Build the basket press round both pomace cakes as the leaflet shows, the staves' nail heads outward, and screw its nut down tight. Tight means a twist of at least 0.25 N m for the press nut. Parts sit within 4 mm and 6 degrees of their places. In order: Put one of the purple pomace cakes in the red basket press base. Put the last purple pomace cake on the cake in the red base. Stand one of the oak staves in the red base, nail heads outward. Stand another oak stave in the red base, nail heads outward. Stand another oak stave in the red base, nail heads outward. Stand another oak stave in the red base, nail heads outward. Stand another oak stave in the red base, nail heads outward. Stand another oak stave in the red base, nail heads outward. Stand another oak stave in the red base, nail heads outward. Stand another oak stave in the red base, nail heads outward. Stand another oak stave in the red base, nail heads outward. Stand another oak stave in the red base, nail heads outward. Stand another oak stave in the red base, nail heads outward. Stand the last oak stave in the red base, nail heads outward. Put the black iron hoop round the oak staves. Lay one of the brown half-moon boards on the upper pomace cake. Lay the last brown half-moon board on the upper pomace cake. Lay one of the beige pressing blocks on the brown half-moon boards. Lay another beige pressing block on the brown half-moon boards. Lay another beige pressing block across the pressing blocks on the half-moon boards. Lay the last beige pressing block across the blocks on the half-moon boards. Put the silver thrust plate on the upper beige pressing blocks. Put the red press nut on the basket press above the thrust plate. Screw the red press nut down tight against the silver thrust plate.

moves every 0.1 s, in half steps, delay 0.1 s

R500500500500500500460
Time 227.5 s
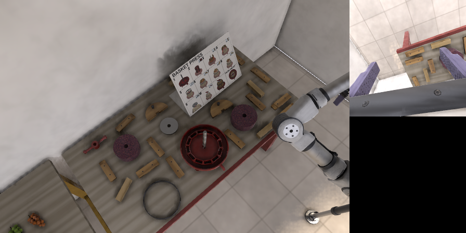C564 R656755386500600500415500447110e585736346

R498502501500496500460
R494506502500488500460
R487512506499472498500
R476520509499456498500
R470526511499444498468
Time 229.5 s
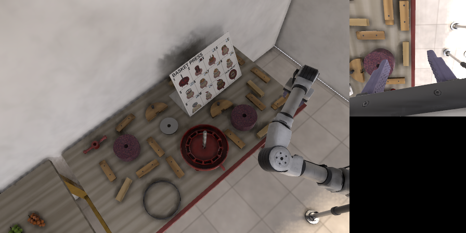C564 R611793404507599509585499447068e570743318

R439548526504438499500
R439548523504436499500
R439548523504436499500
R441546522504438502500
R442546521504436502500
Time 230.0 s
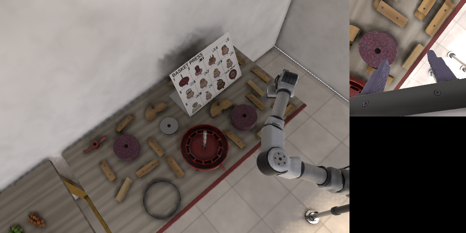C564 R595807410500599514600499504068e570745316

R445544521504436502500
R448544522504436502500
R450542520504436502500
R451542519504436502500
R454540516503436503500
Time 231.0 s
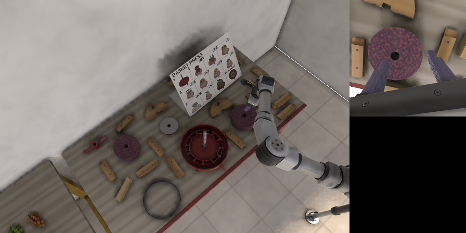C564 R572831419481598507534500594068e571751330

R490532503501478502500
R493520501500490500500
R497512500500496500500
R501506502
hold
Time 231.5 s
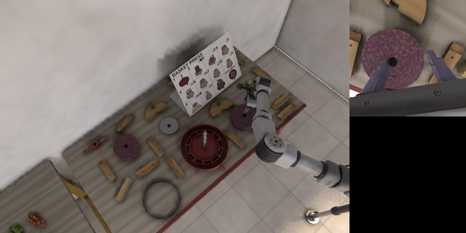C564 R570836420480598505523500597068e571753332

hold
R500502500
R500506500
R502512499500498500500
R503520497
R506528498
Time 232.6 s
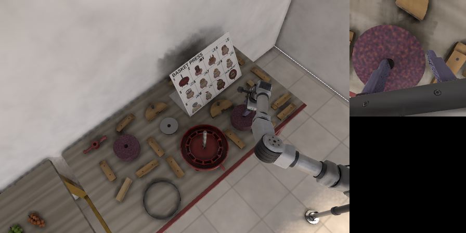C564 R572843420479598506522499598068e571756333

R500502500
R500506500
R500510500
R502510499
R503508497
R504506499499500498500
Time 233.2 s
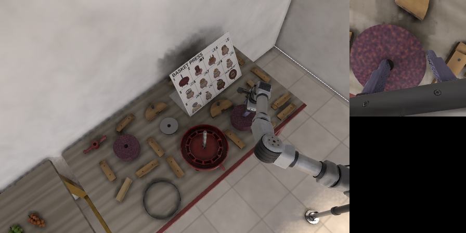C564 R572845419479598506522499598068e571757333

R504506499497500493500
R504508499496500483500
R503510500497500477500
R500514500495500475500
R500520500495500478500
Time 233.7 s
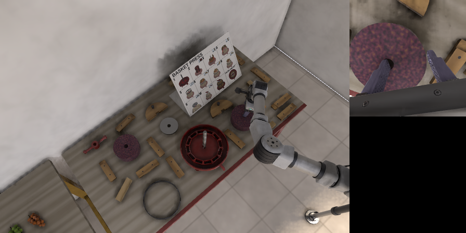C564 R572845419489599503522500597068e570760333

R500526500499500486500
R498502501500500500500
R500502500504500502500
hold
hold
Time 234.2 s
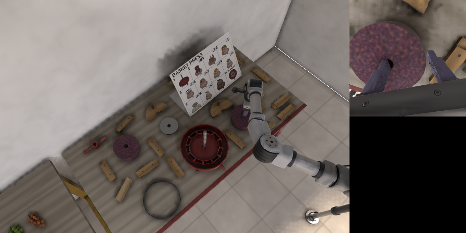C564 R572845419497600500522501597068e570762333

hold
R500500500500500500500
hold
R500496500500500497500
R500490500
R497482500
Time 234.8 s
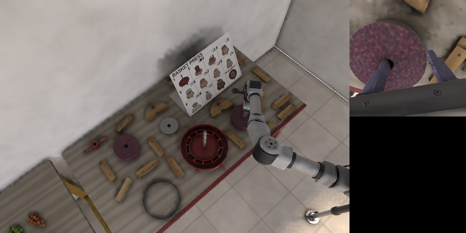C564 R572844419498600501522500597068e570762332

R496474501
R496474501
R496476501
R496482501
R498486501
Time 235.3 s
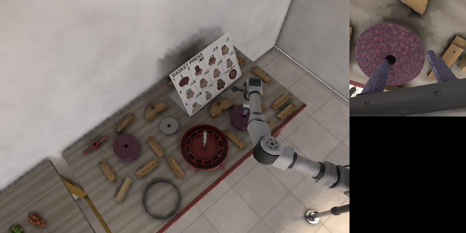C564 R571838419498600501522500597068e570759332

R498494501
hold
hold
hold
R500482500501500502500
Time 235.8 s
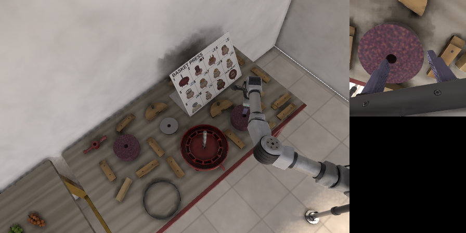C564 R571837420498600501522500597068e570759332

R500468500502500506500
R504474499504500520500
R508490501506500533500
R506510501506500526500
R501522502503500510500
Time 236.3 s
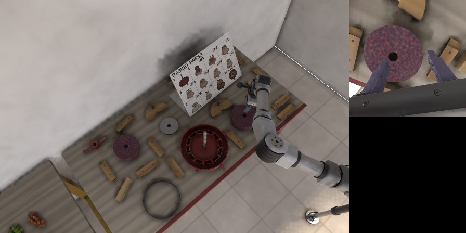C564 R572833420480598505522500597068e572751332

R498522501
R500512500
R500504500
hold
hold
hold
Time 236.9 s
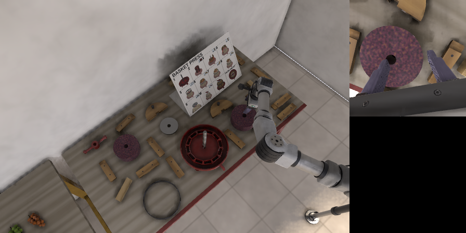C564 R572836420480598505522500597068e572753332

R500506500
R499514498
R499524498
R499530498
R500526500
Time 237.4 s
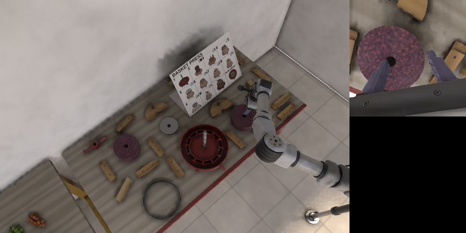C564 R572841419480598505522500597068e571755333

R500516500
R502508499
hold
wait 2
R500502500
R501508502
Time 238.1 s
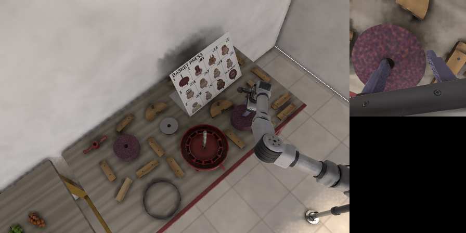C564 R572843419480598505522500597068e571756333

R503512503
R504510502
R503506500
R503506500498502494500
R503508500496500485500
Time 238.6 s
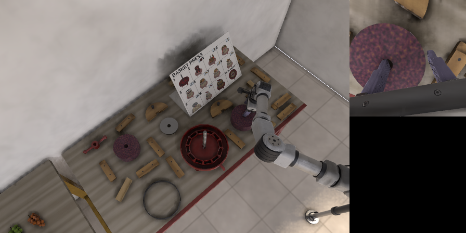C564 R572845420480598505522500597068e571758334

R503512500496500480500
R500514500495500475500
R498510501497500477500
R498510501499500486500
R497512500
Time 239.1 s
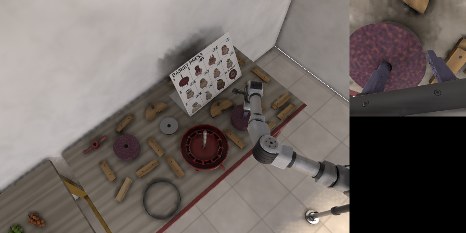C564 R572847420498600501523500597068e570764334

R497508500499500498500
hold
hold
R500502500501500502460
R500502500500500500460
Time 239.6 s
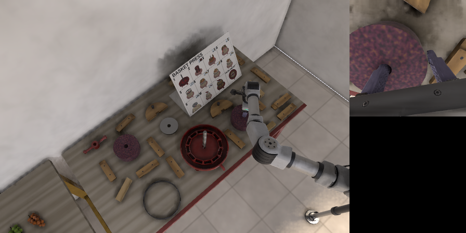C564 R572849420500600500522500597068e570765334

R500500500500500500460
hold
R500496500500502500490
R498494501502502499490
R500484500504500499490
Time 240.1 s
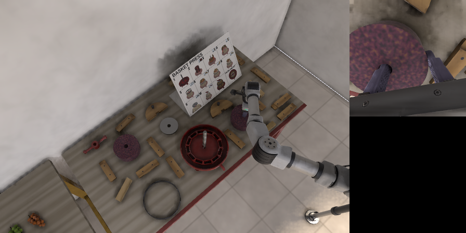C564 R572849420500600500523500597063e570765334

R502472499509500498500
R499460496523500497500
R497454493539500491500
R494450489550500488500
R494444487554500487500
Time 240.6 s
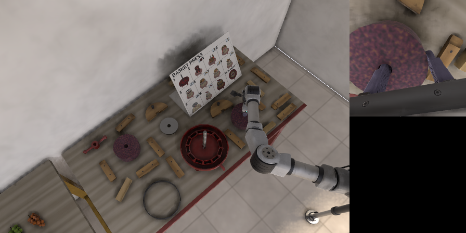C564 R572841419505597524522476594063e565764314

R496448485556500486500
R497454484556500486500
R499462483558500486500
R498468481558500486500
R496476480558500486500
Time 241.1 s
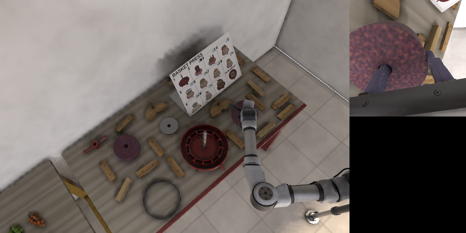C564 R571830415516570570516428568063e566783282

R495484481557500488500
R495490481554500487500
R496494483551500487500
R497500484546500491500
R499506486539500491500
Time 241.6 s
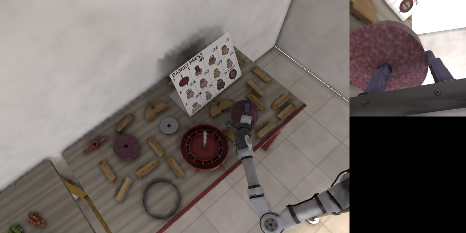C564 R570828410522525594505403524063e586823269

R498512488531500493500
R499512493525500495500
R500510497517500496500
R502506499510502497500
R500502497
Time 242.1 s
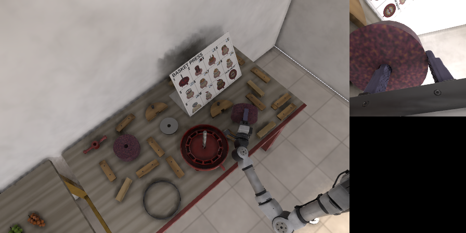C564 R569832408522502598500400501063e600840273

hold
hold
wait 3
R503496500
hold
R502496499
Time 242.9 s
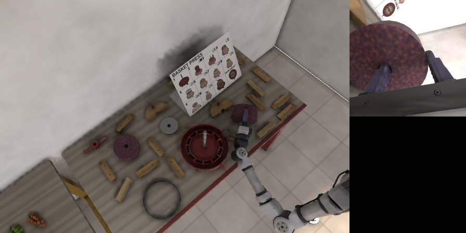C564 R569832408523501597500400501063e600840273

hold
R500496500504500499500
R500498500503500500514
R500498500500500500504
hold
hold
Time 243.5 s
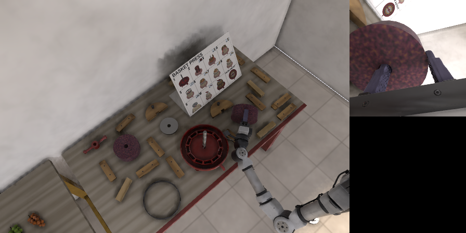C564 R569832408523501597500400501063e600840273

hold
hold
R500500500
hold
hold
R500500500
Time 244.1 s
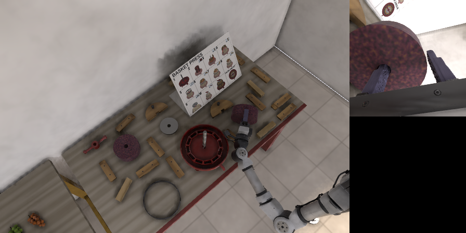C564 R569832408523501597500400500067e601841273

R500502500
R500504500
hold
R498504501
hold
hold
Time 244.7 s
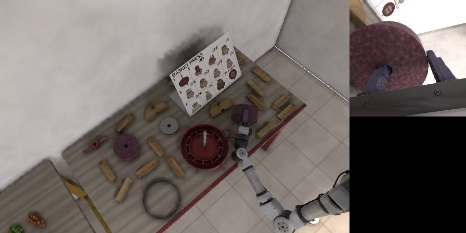C564 R569832408523500597500400500066e601841274

hold
hold
R501502502
R503500500
hold
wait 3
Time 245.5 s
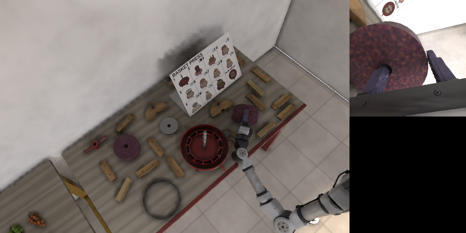C564 R570832408523500597500400500067e601841273

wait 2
R498500501
hold
R497500497
R497500493
R497500490
R498500488
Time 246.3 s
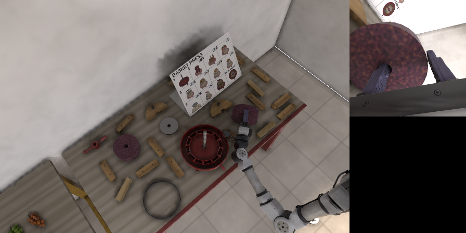C564 R569832407523500597500400500067e601841273

R498500488
R500500490
R498500491
R498500491
R497500490
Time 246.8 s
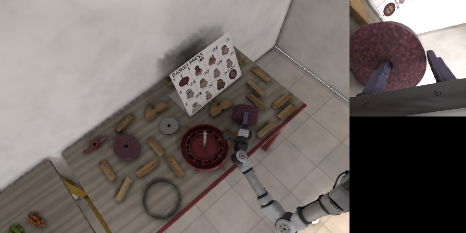C564 R569832404523500597500400500067e602841271

R500500490
R500500490
R498500491
hold
hold
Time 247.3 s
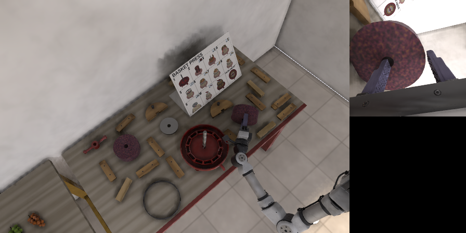C564 R568832401523500597500400500067e603841270

hold
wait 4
R498490491497500500509
R497476487491500502500
R497456490477500506500e444430463
R500440497462500510500e408380459
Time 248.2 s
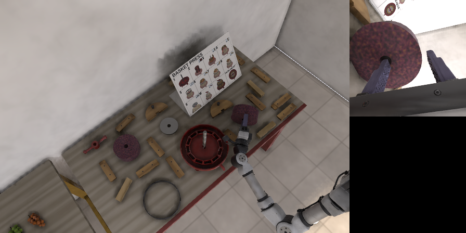C564 R568829400523506597501400506068e597834265

R503438507450500512500e396358479
R505450516443500512500e398350511
R504470520440498512500e408342536
R502488522439498513500
R502500522439500513500
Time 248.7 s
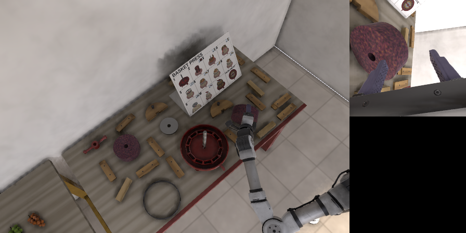C564 R569816403519554582512416553076e571792269

R505506522439500513500
R505508519439500513500
R504506515439500513500
R504504512440500515500
R502502509443500515500
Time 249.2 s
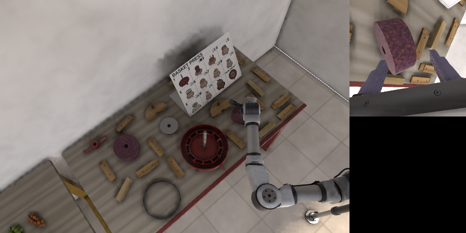C564 R570817408509592538521460589076e564761299

R501500504450500512500e512462604
R500502503461500509500
R500510503474500506500
R500512500485500504500
R500510500493500503500
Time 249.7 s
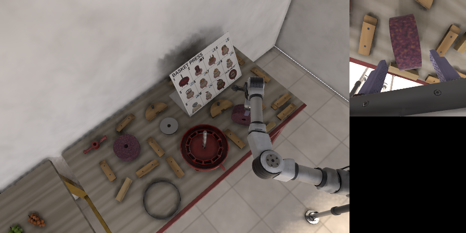C564 R570818409501600504523496597076e567754317

R500504500
hold
hold
R500508500502502499500
R500516503502506499500
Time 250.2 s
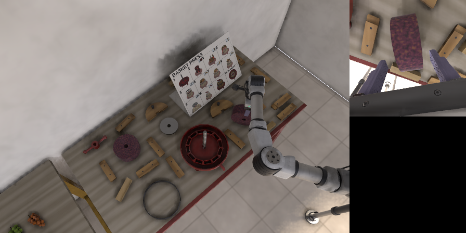C564 R570819409499600500523500597076e568754319

R500528503500506500500
R500536503500506500500
R501538502
R500534500500502500500
R500524500500502500500
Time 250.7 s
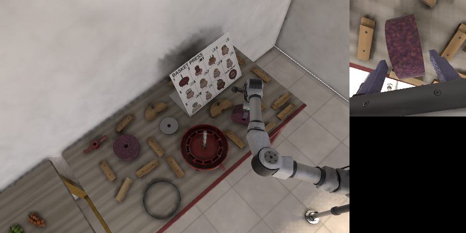C564 R570828409500600501527499596076e567759320

R500514500
R500506500
hold
hold
R500500500500500500460
R500500500500500500460
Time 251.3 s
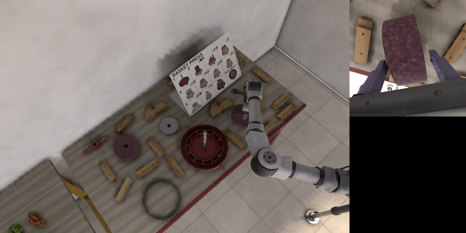C564 R570831409500600501528499596076e567760320

R500500500500500500460
R500500500500500500460
R500500500500500500460
R501500502500500500490
R501500502500500500490
R501500502500500500490
R500492500
R502478499
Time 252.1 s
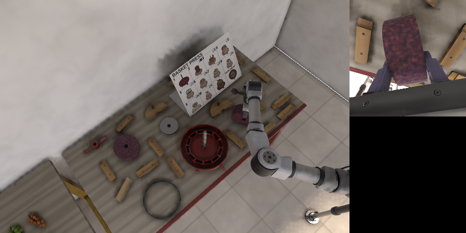C564 R570831409500600501528499596054e567760320

R509452492496494501500
R521428478485486504500
R540426460474480506500
R557446441464472506500
R572464427460468504500
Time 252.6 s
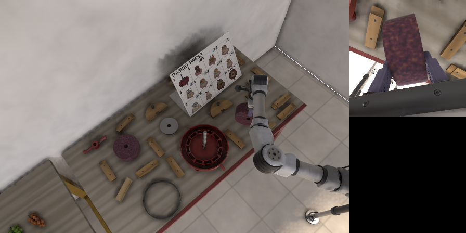C564 R576817403498599486516514598054e570748323

R582472421460470501500
R585472418462470500500
R588470418463472499500e507482502
R588470418463472496500e504486499
R588468418462472495500
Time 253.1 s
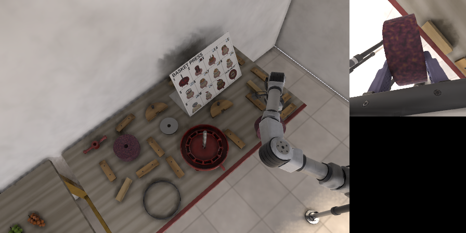C564 R599810382506588453490547588054e572742324

R588468418462472492500
R588466418463472489500
R585466421462470487500
R585470424462470485500
R575474434463472483500
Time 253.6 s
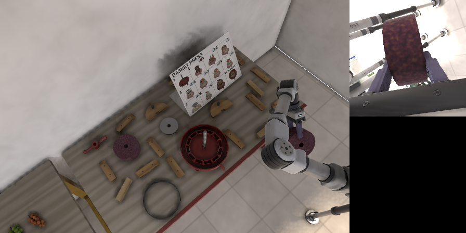C564 R622802360529567431475574562054e573738319

R558476451467476485500
R542482469476480486500
R526488481484486490500
R515492490489492493500
hold
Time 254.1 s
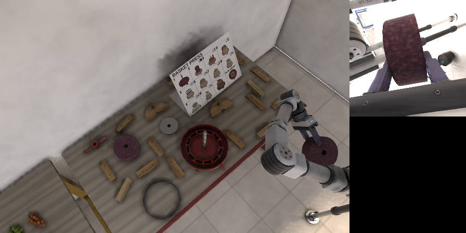C564 R635798351548548426474588540054e572738316

hold
hold
R499492498496500498500
R499482498e497492500
R500468500497500497500e497476500
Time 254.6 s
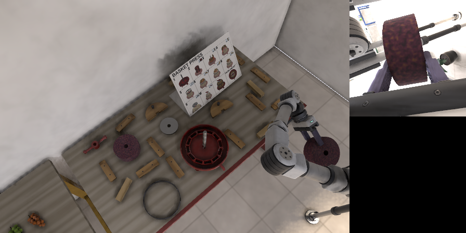C564 R635796350549546426474589538054e572738316

R502454499e499462498
R502446499e502456499
R500450500e500458500
R498454501e498460501
R500456500e498460501
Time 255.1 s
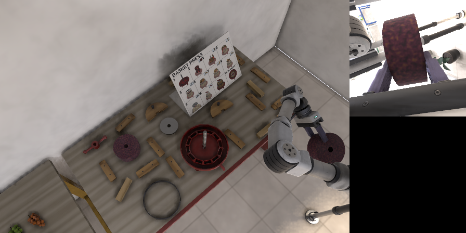C564 R635785350549546426475589538054e572728316

R500456500e498460501
R500456500e498460501
R500454500e498460501
R500460500e498464504
R500474500e497474505
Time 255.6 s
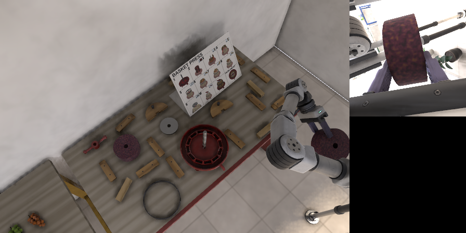C564 R635773350549546426475589538054e572715316

Re497490503
hold
hold
hold
hold
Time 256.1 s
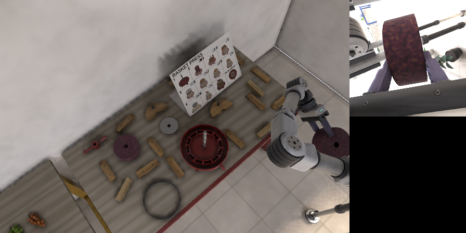C564 R635772350549546426475589538054e572713316

hold
B503503500
B507507501
B511512502
B514516503
B517520504
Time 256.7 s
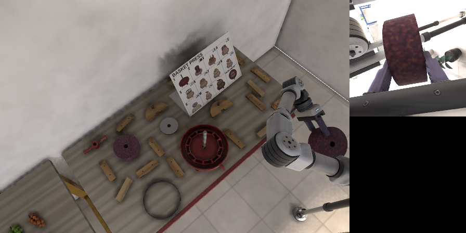C564 R628772351550546426474589538054e565713317

B521524504
B524527504
B527530505
B530533506
B532536506
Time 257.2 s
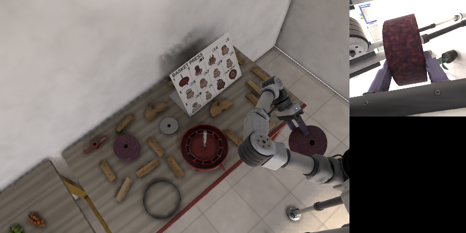C564 R606772353551546427474589538054e544713318

B534538507
B536540507
B537542507
B538543507
B539544508
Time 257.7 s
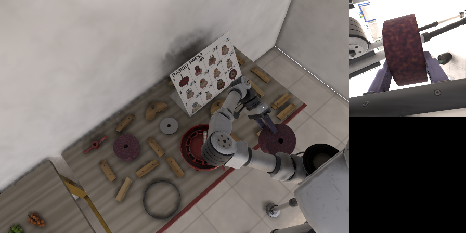C564 R574772356553546429473589537054e513713319

B539544508
B539544508
B539543507
B538543507
B537541507
